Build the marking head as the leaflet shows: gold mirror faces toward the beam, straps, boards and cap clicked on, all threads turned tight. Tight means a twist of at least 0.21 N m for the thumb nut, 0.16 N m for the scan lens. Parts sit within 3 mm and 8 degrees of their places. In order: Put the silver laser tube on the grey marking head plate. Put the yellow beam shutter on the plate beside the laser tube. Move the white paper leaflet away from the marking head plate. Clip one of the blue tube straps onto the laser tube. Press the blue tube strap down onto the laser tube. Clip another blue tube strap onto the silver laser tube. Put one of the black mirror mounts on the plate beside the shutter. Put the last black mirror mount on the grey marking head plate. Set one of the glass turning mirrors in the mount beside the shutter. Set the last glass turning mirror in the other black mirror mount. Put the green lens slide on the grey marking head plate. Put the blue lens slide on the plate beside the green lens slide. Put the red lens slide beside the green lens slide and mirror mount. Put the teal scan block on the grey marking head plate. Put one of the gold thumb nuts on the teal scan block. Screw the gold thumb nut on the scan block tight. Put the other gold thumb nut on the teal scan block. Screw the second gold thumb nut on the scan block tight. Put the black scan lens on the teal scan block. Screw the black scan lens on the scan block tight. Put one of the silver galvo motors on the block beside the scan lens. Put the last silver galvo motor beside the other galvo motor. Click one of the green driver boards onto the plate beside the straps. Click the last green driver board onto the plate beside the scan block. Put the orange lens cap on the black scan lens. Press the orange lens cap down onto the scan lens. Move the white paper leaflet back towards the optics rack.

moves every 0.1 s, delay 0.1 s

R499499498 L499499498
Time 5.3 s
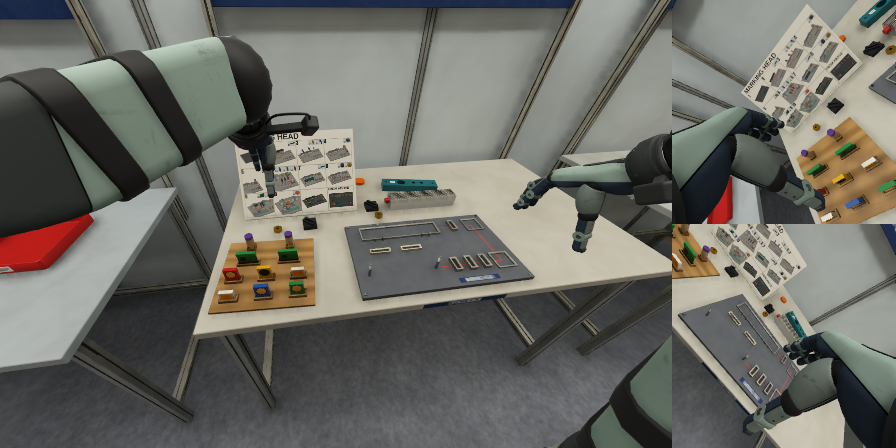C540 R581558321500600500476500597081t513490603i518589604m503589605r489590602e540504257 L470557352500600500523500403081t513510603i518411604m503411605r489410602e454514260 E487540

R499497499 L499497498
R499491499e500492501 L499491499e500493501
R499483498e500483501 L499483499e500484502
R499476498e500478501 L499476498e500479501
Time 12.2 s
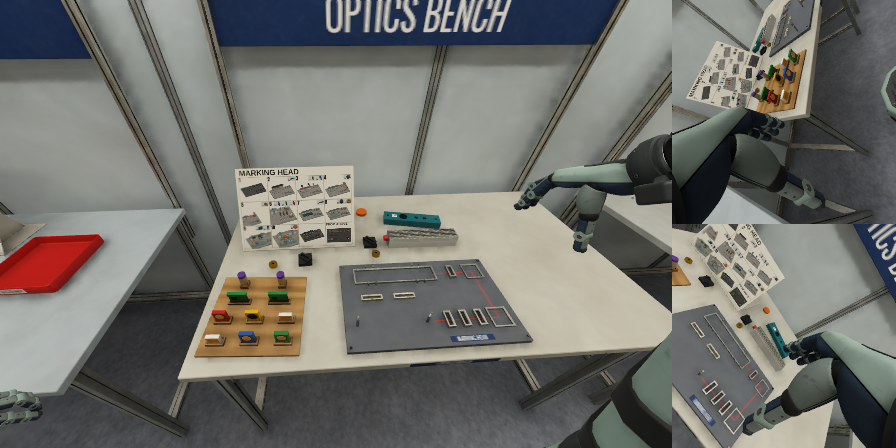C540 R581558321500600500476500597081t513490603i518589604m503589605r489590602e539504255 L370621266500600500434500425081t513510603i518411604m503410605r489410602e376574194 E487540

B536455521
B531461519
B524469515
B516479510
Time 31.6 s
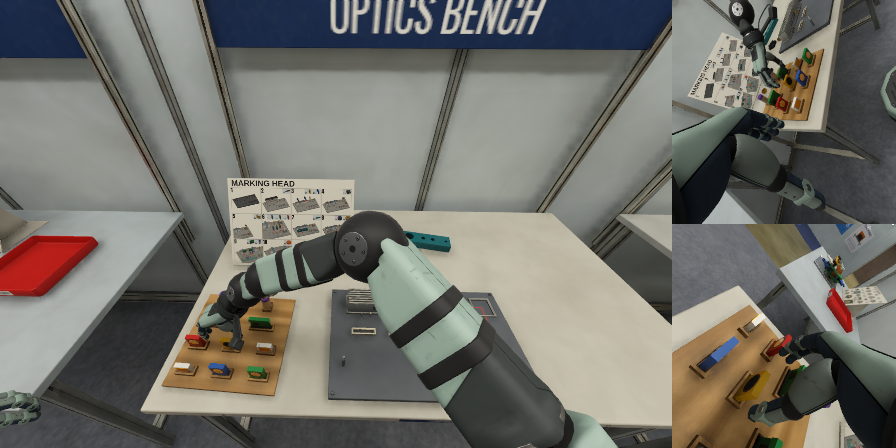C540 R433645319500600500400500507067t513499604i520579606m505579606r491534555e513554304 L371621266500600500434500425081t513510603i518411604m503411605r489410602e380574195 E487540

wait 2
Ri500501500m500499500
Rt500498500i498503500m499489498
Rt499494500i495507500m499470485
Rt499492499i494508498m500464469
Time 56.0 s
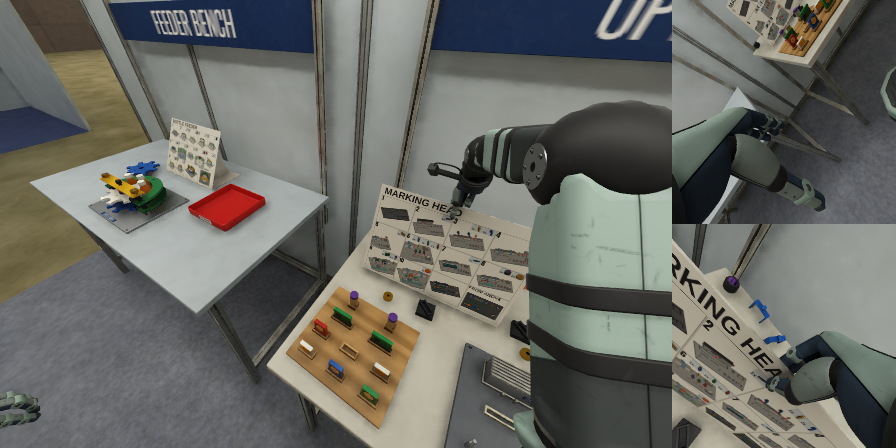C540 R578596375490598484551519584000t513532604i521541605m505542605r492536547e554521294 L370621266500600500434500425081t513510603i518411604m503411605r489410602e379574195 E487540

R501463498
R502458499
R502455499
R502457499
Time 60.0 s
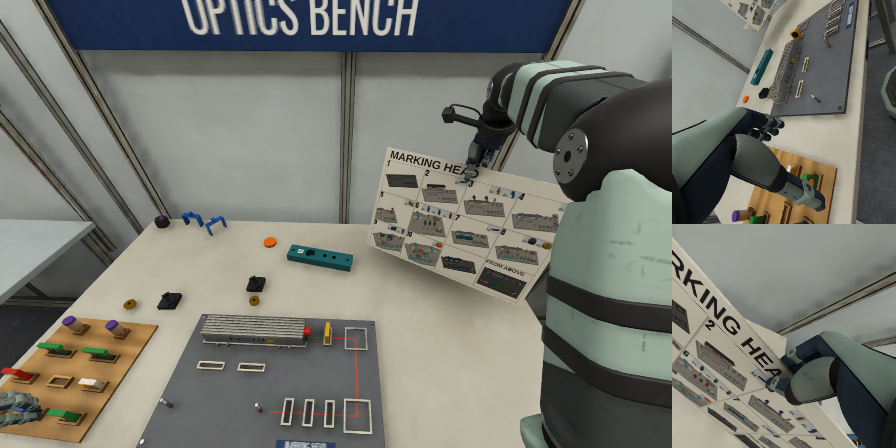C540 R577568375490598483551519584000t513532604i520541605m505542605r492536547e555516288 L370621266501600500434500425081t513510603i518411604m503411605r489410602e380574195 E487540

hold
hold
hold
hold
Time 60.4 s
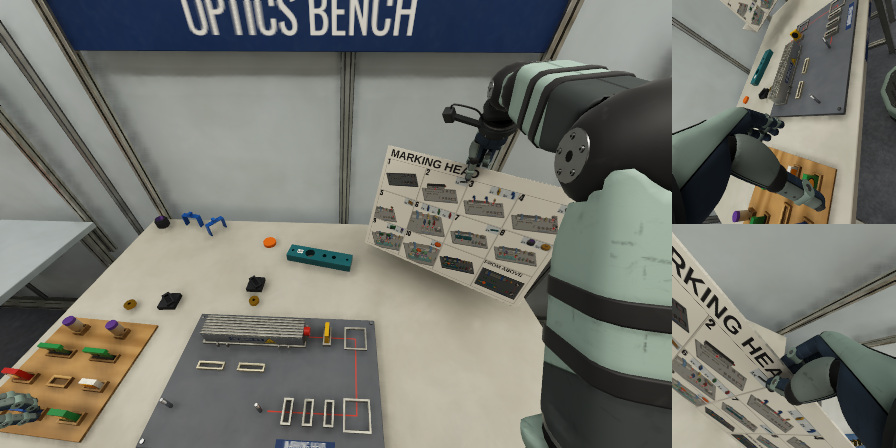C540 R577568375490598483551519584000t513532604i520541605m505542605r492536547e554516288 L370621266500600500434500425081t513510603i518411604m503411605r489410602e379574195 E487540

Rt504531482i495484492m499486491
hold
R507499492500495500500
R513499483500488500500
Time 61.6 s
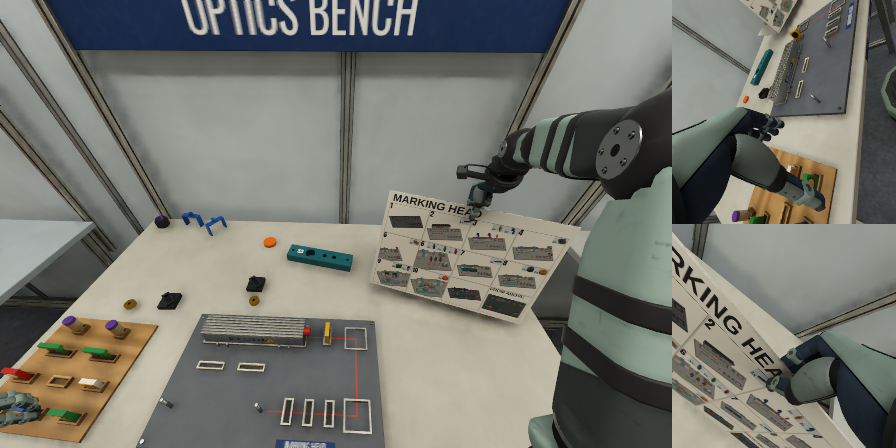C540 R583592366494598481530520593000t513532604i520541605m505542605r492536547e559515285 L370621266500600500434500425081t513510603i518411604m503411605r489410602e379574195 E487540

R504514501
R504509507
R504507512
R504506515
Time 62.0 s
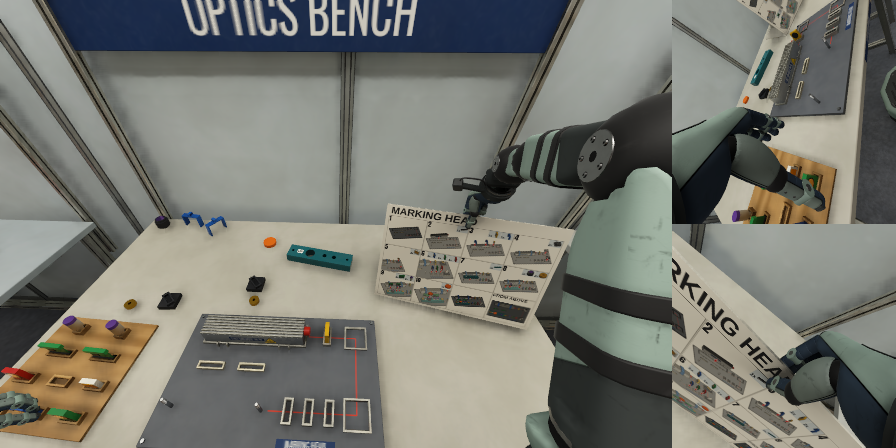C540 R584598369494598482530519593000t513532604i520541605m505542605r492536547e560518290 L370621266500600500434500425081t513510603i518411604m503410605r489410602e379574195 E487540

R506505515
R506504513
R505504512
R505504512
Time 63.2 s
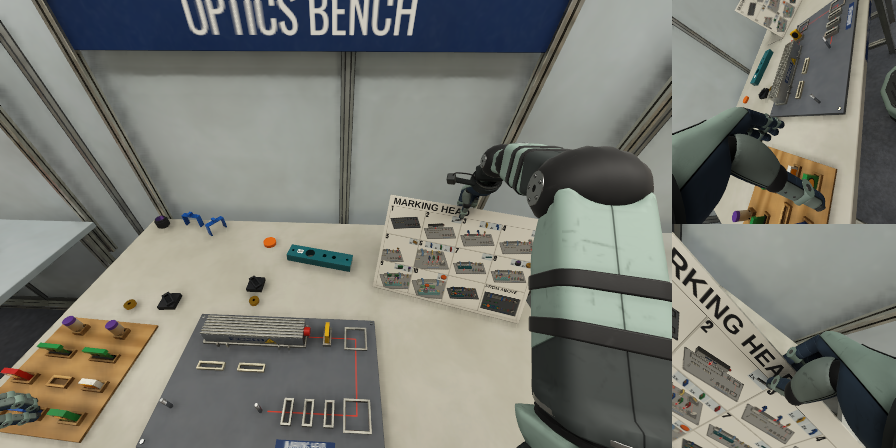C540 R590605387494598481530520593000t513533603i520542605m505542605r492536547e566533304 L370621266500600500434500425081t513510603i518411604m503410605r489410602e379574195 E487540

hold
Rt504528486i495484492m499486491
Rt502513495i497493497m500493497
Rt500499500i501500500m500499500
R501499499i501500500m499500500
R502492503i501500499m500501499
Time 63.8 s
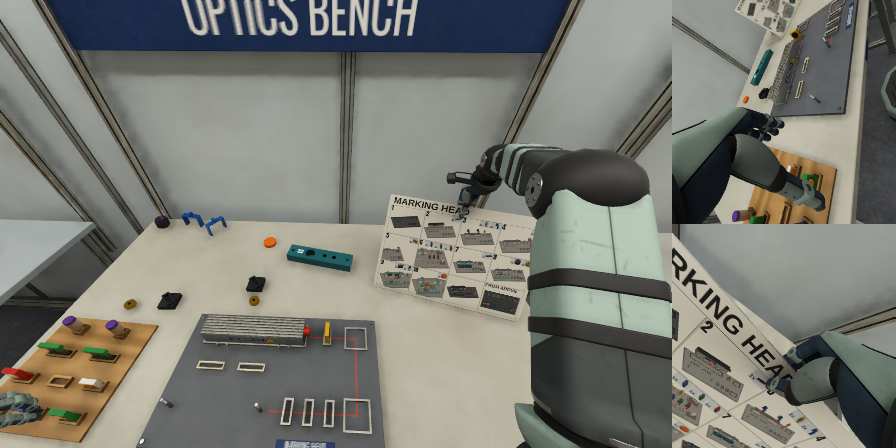C540 R590605387494598482530519593000t513531604i520544606m505543606r492536547e567534305 L370621266500600500434500425081t513510603i518411604m503411605r489410602e379574195 E487540

R504484507t500500499i500501499m500501499
R505478509t500499499i500502499m500502499
R506476509t500495500i500506500m500506500r500499501
R505477507t500491501i499512500m499512500r500499504
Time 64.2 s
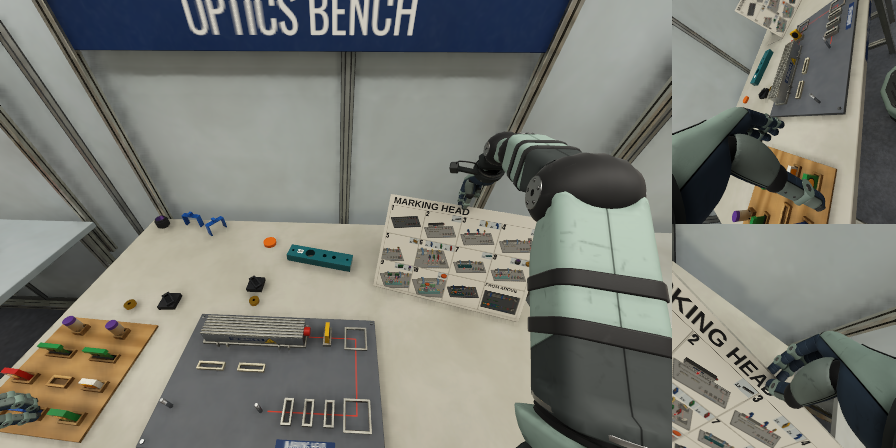C540 R592598391494598482530519593003t513530603i521545605m505546605r492536547e568536305 L370621266500600500434500425081t513510603i518411604m503411605r489410602e379574195 E487540

R503481505t500489501i500513500m500513500r500499504
R501489502t500489501i499512501m500512500r500499505
Rt500489500i500511500m501510500r500499505
Rt500489500i499510500m500510500
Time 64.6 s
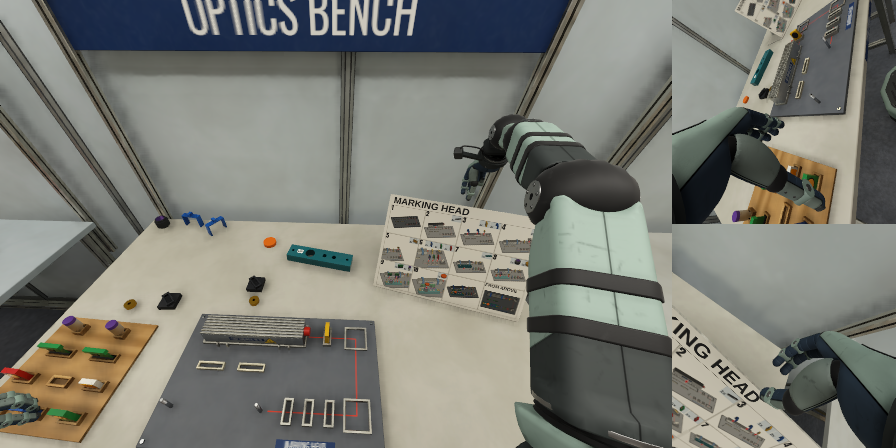C540 R592592393494598482530519593031t512517604i520560605m505561605r492534552e569538306 L370621266500600500434500425081t513510603i518411604m503411605r489410602e379574195 E487540

Rt500491500i500509500m500509500r500500503
Rt500495500
hold
E502500
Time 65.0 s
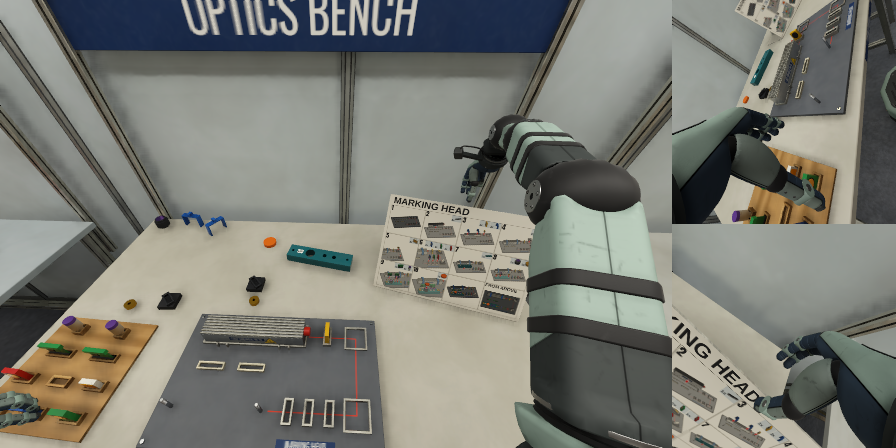C540 R592592393494598482530519593050t512508604i520570605m505570605r492534555e569538306 L370621266500600500434500425081t513510603i518411604m503411605r489410602e379574195 E487540

E517504
E545510
E580517
E612524
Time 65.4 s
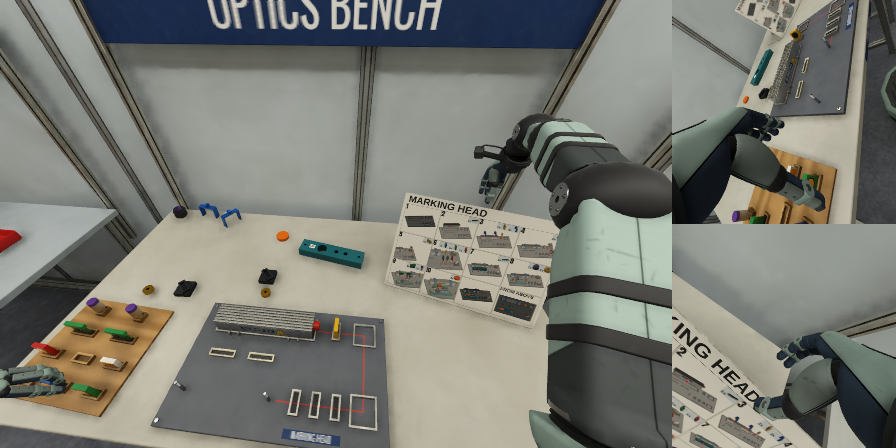C541 R608592383492598483539519590051t512508604i520571605m505571605r492534556e577538299 L374621279500600500427500432081t513510603i518411604m503411605r489410602e376573208 E492541

E631528
E637529
E626527
E601522
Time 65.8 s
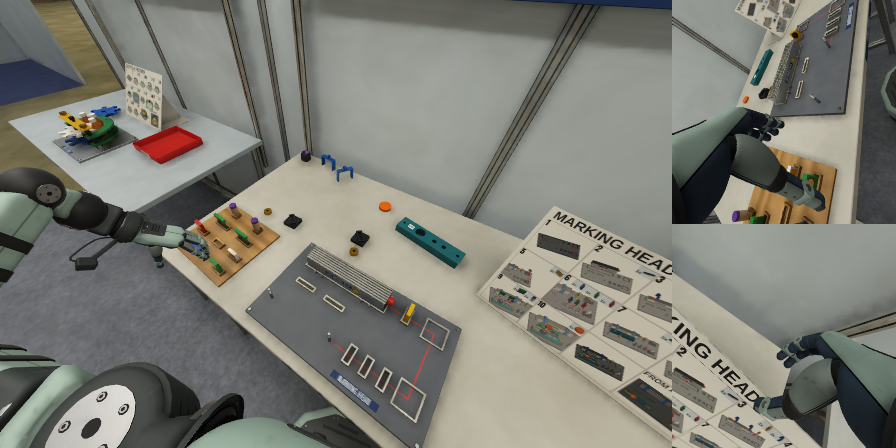C548 R672589308484598489580519557051t512508604i520571605m505571605r492534556e602535252 L418618338500600500402500479081t513510603i518411604m503411605r489410602e383571276 E523548

E565514
hold
hold
hold
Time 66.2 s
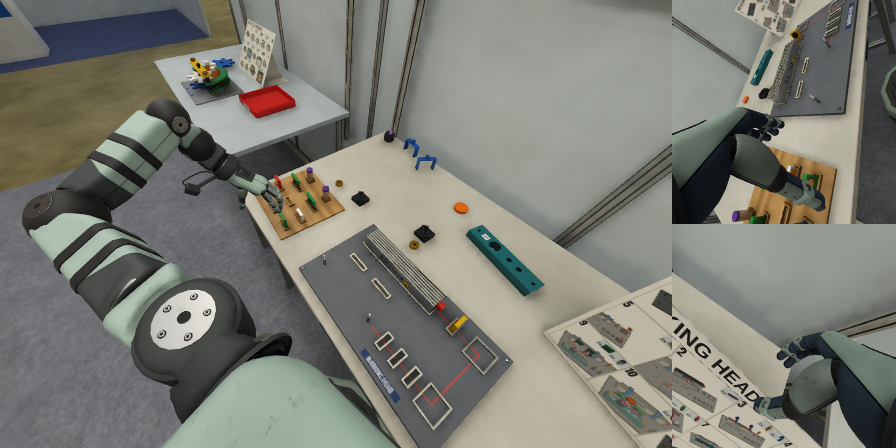C551 R687588257482598494593519532051t512508604i520571605m505571605r492534556e604534224 L452617358500600500400500508081t513510603i518411604m503411605r489410602e401570309 E540552

hold
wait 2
R492499489500492499500
R482500479501483498500
R467500466502474497500
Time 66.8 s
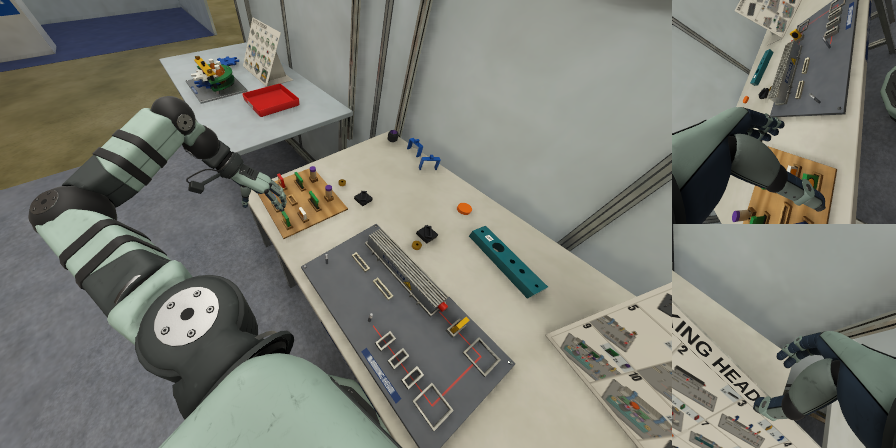C552 R686588254483598493592519535051t512508604i520571605m505571605r492534556e603532221 L453617359500600500400500509081t513510603i518411604m503411605r489410602e401570309 E540552

R456500457503466497500
R453498453504462497500
R455499453504461497500
R455501453504461498500
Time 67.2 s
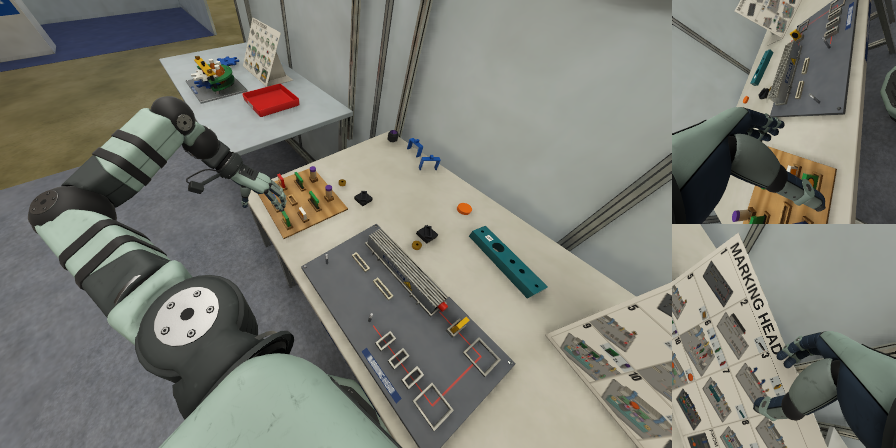C552 R671588239492599491567512573051t512508604i520571605m505571605r492534556e594517207 L453617359500600500400500509081t513510603i518411604m503411605r489410602e402570309 E540552

R453503453504460499500e492495471
R453507453504460500500e501502484
R455512454504461500500e509508488
R460527460504466501500
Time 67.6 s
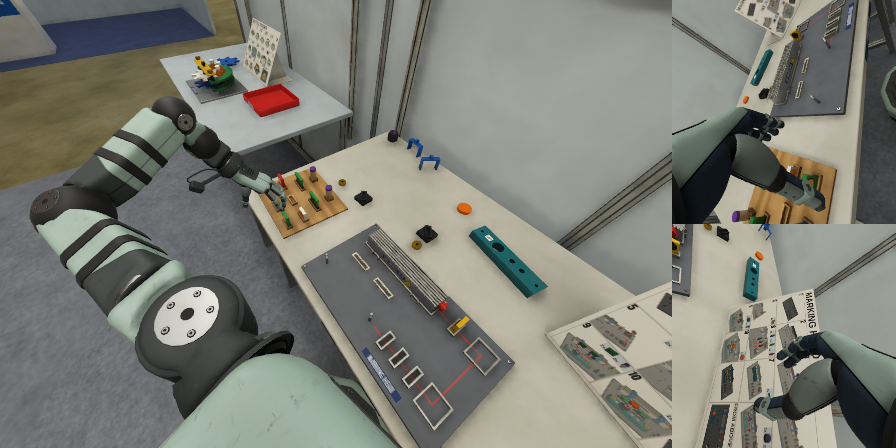C551 R651589220500600495517505598051t512508604i520571605m505571605r492534556e589514195 L453617359500600500400500509081t513510603i518411604m503411605r489410602e402570310 E540552

R468541467503472501500
R480550479501482502500
R491549489500491501500
R497539496
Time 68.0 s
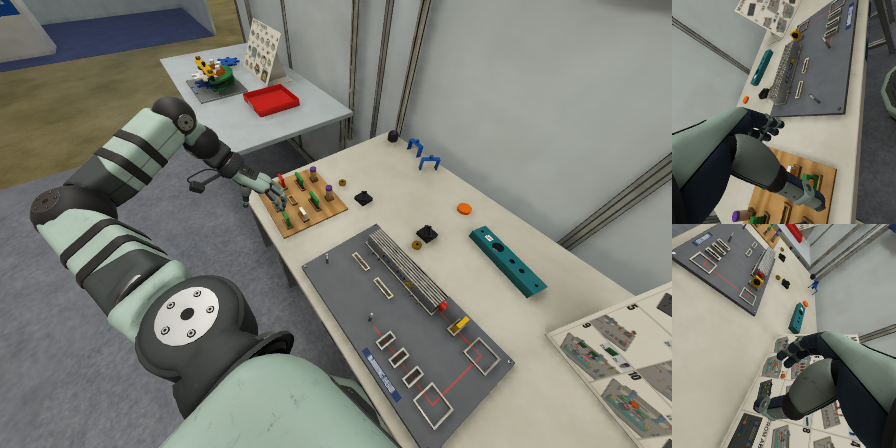C551 R638604207500600500477500597051t512508604i520571605m505571605r492534556e597520192 L453617359500600500400500509081t513510603i518411604m503411605r489410602e402570310 E540552

R498527498500499500500
R498513498
R498504498
hold
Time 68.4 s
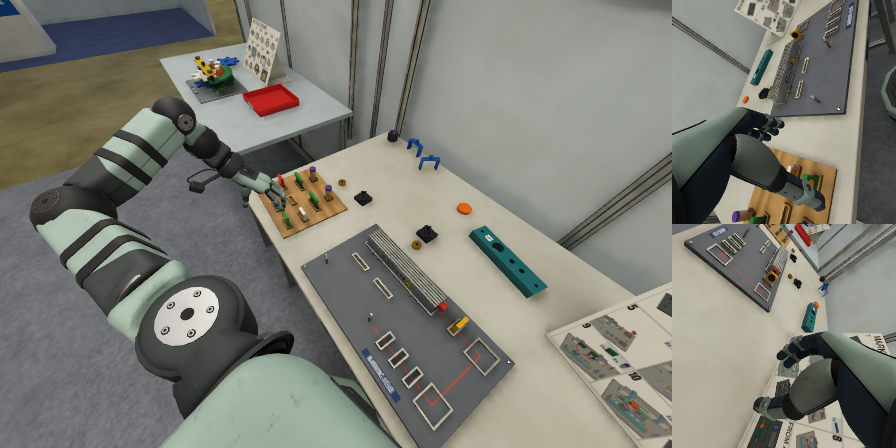C552 R637617206500600500474500597051t512508604i520571605m505571605r492534556e602526193 L453617359500600500400500509081t513510603i518411604m503410605r489410602e401570310 E540552

hold
hold
hold
B500502498
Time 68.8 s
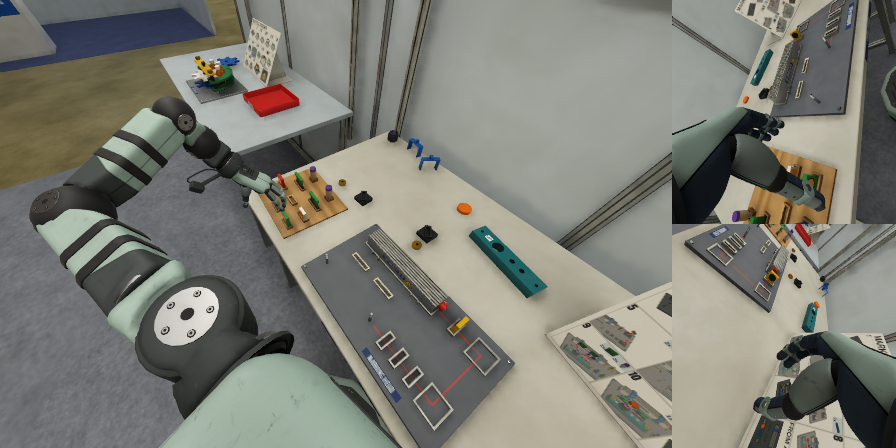C552 R637617206500600500474500597051t512508604i520571605m505571605r492534556e602526194 L453617359500600500400500509081t513510603i518411604m503411605r489410602e402570310 E540552

B499507492
B497514483
B496522473
B495530464
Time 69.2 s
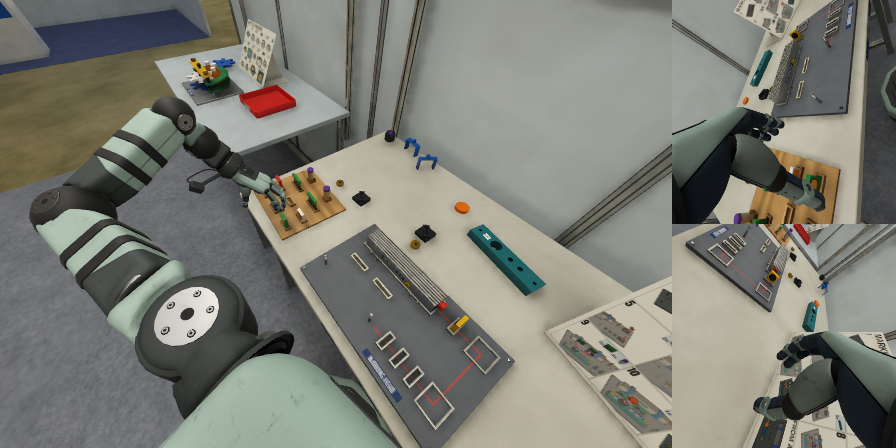C551 R637617206500600500474500597051t512508604i520571605m505571605r492534556e601526194 L452617359500600500400500509081t513510603i518411604m503410605r489410602e400570310 E540552

B494537456
B492544449
B492549442
B492554436
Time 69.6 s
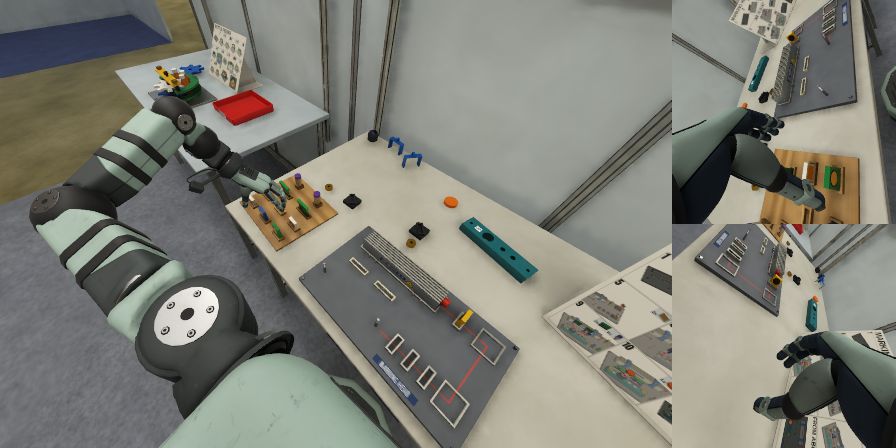C551 R637617206500600500474500597051t512508604i520571605m505571605r492534556e602526194 L453617359500600500400500509081t513510603i518411604m503411605r489410602e401570310 E540552

B492559430
B491563425
B491566422
B491568420
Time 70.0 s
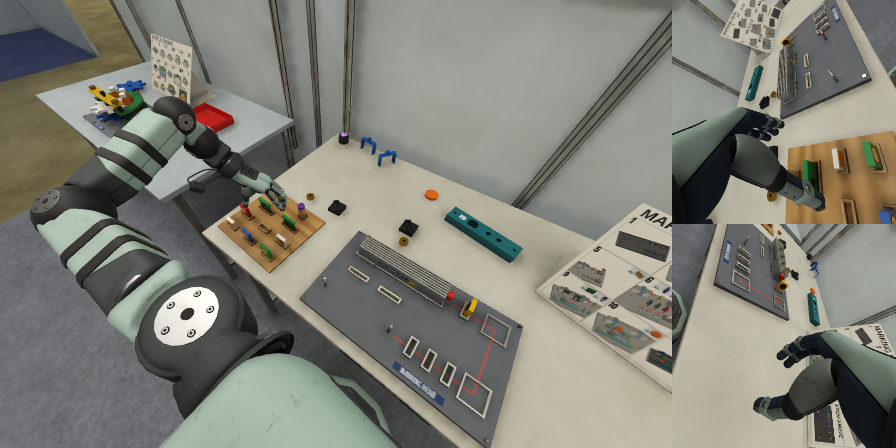C551 R637617206500600500474500597051t512508604i520571605m505571605r492534556e602527194 L453617359500600500400500509081t513510603i518411604m503411605r489410602e401570311 E540552

B491569419
B491569418
B492568420
B492566422
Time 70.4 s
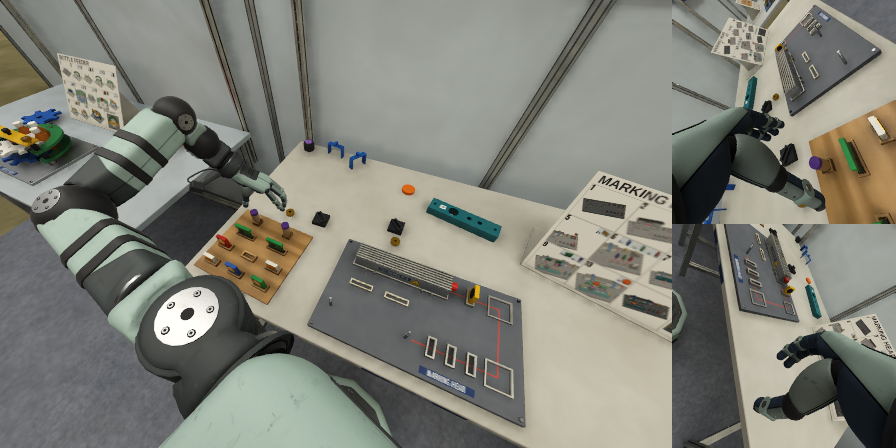C551 R637617206500600500474500597051t512508604i520571605m505571605r492534556e603527194 L453617359500600500400500509081t513510603i518411604m503411605r489410602e402570311 E540552

B492563425
B492560428
B492556433
B492550440
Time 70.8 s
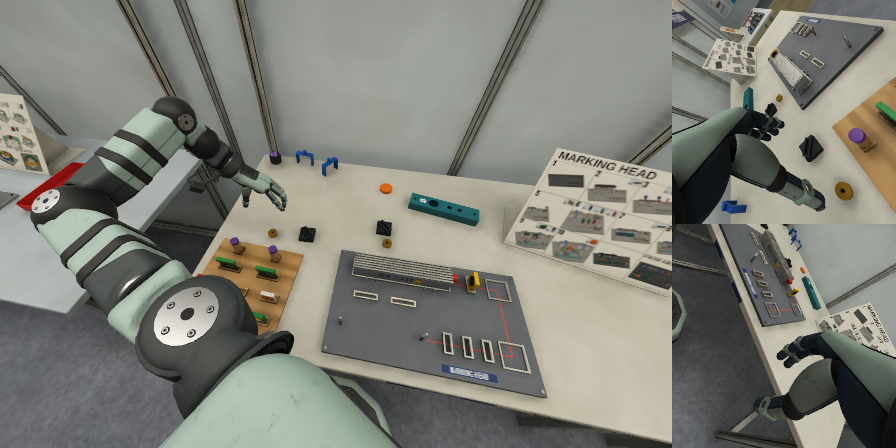C551 R637617206500600500474500597051t512508604i520571605m505571605r492534556e603526194 L453617359500600500400500509081t513510603i518411604m503410605r489410602e402570310 E540552

B493545447
B494538455
R502501498 B494531462
B495524471
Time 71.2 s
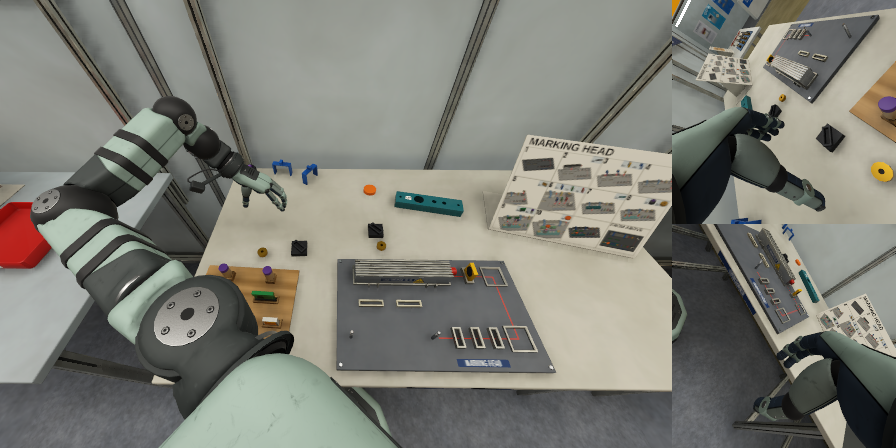C552 R637616206500600500474500597051t512508604i520571605m505571605r492534556e603527193 L453617359500600500400500509081t513510603i518411604m503411605r489410602e402570310 E540552

B497517480
B499509489
hold
hold
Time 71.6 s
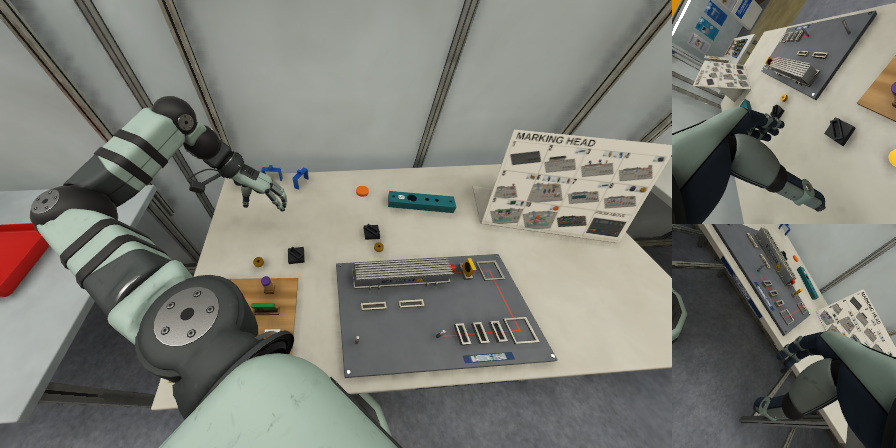C552 R638616205500600500474500597051t512508604i520571605m505571605r492534556e603527193 L453617359500600500400500509081t513510603i518411604m503411605r489410602e403570310 E540552

hold
hold
hold
hold
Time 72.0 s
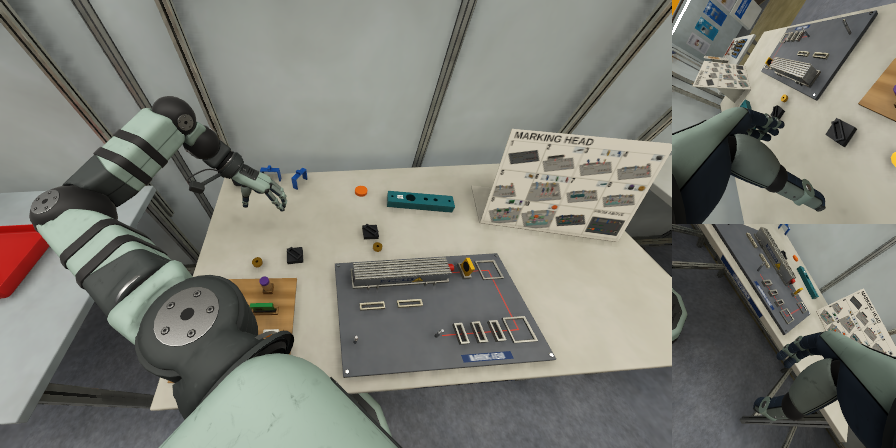C551 R637617206500600500474500597051t512508604i520571605m505571605r492534556e602526194 L453617359500600500400500509081t513510603i518411604m503411605r489410602e401570310 E540552

hold
hold
hold
Lm500501500
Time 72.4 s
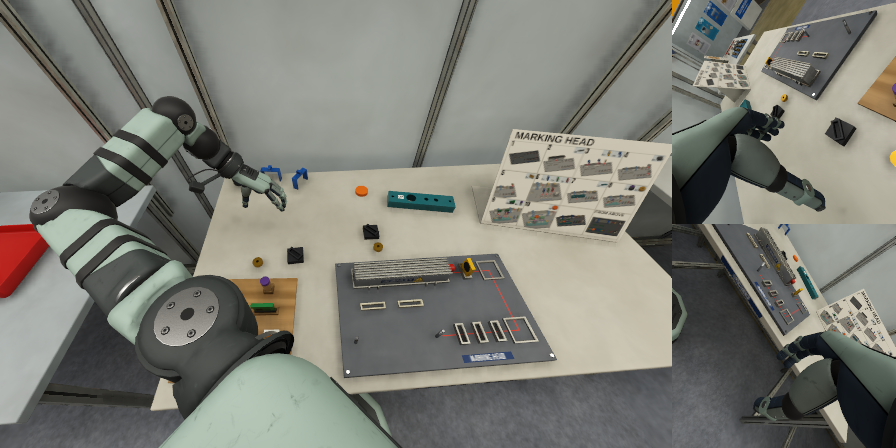C552 R637617206500600500474500597051t512508604i520571605m505571605r492534556e602526194 L453617359500600500400500509081t513510603i518411604m503411605r489410602e402570310 E540552

Li498500500m500513500r500507501
Li497500500m500540488r500532497
Li496500500m501546471r501553476
Li497500500m502534461r502545460
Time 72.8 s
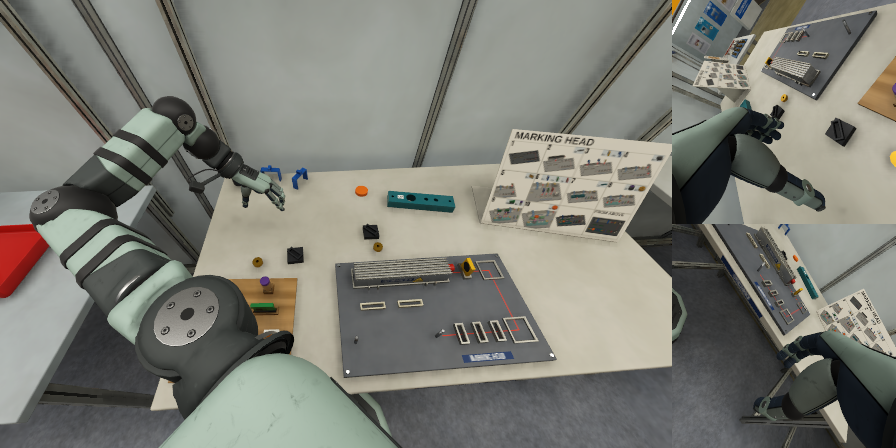C552 R637617206500600500474500597051t512508604i520571605m505571605r492534556e602526194 L453617359500600500400500509078t513510603i516411604m503429604r489422603e402570310 E540552

Lm502514470r501522459
hold
Lr501499492
Lr500499497
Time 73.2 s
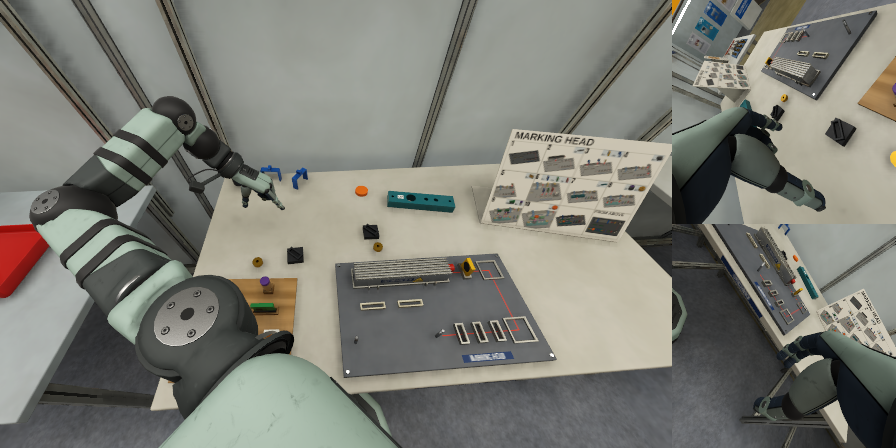C552 R637617206500600500474500597051t512508604i520571605m505571605r492534556e602527194 L453617359500600500400500509061t513511603i513411604m505463564r491467558e401570310 E540552

L500501505500497500500
L503503516500493500500r500500499
L506506530500486500500
L510508542500480500500
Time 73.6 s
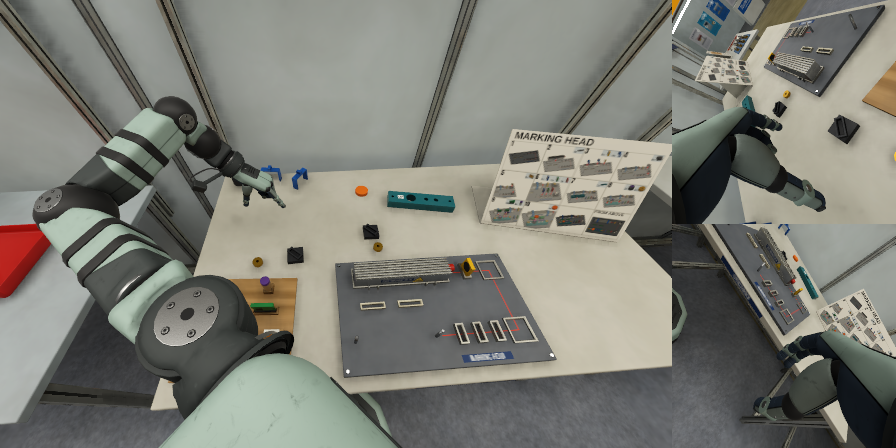C551 R637617206500600500474500597051t512508604i520571605m505571605r492534556e602527194 L453618362500600500400500504061t513511603i513411604m506463563r491466556e402570312 E540552

L511509551501476500500
L511510557501473500500
L511510561501472500500
L512510563501473500500
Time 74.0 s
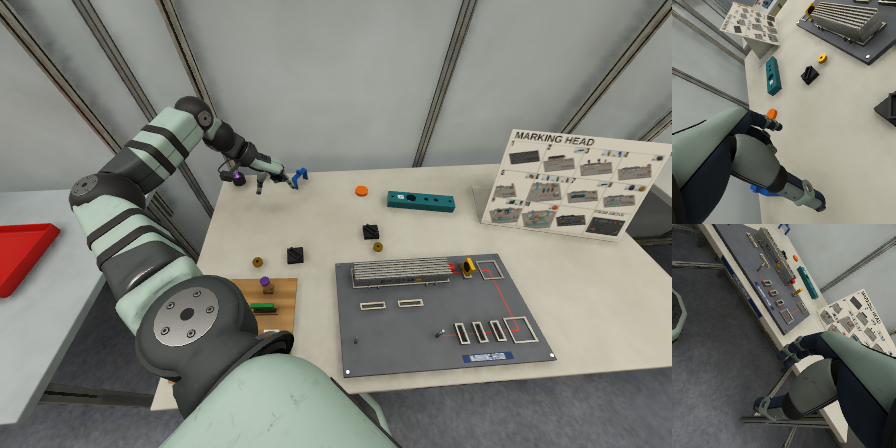C552 R637617206500600500474500597051t512508604i520571605m505571605r492534556e602526194 L458622383500600499404500471061t513511603i513411604m506463563r492466556e409571320 E540552

L513509561501474500500
L512510555501475500500e542507529
L510509548501477501500e544506525
L507510541500480501500e548500522
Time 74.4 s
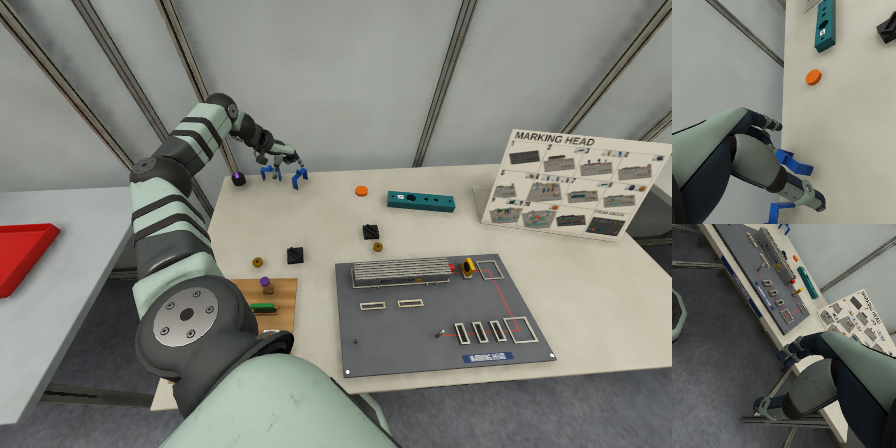C552 R637617205500600500474500597051t512508604i520571605m505571605r492534556e602527193 L463626408501600500422500437061t513511603i513411604m506463563r492466556e425573333 E540552

L506508537500483500500e556494521
L505509529501486500500
L503509522502489501500
L502508519502491501500
